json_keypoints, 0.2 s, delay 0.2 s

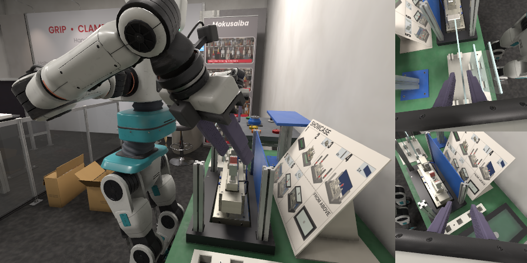R 508 -454 1084, 32 55 -77, 87 -50 0, 48. L 399 236 1009, 7 -49 -87, -99 -15 0, 30. Base. Camera 568 -836 1223, -32 91 -25, 94 33 0
{"right": {"points": [469.8, -520.1, 1175.8, 479.0, -436.8, 1083.5, 537.6, -470.7, 1083.6]}, "left": {"points": [390.4, 294.4, 1113.5, 374.2, 232.1, 1009.2, 423.4, 239.4, 1009.1]}, "base": [0.0, 0.0, 0.000]}

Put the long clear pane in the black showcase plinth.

{"right": {"points": [470.0, -520.1, 1175.7, 479.2, -436.8, 1083.4, 537.8, -470.8, 1083.4]}, "left": {"points": [393.9, 271.1, 1070.8, 377.9, 208.6, 966.6, 427.1, 215.8, 966.6]}, "base": [-0.1, 0.0, 0.000]}
